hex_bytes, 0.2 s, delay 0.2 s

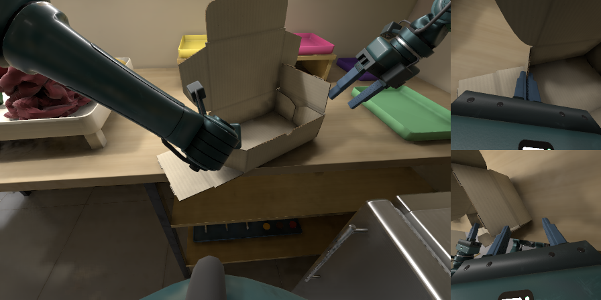R 279 221 428, -46 87 20, 89 43 18, 66. L -35 291 380, -7 56 82, 100 -1 9, 2. Base. Head -4 42. Camera 341, 0 67 74, 100 0 0

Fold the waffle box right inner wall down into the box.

8137A28057BE7FF721666800800800800800800FFD800800800800800
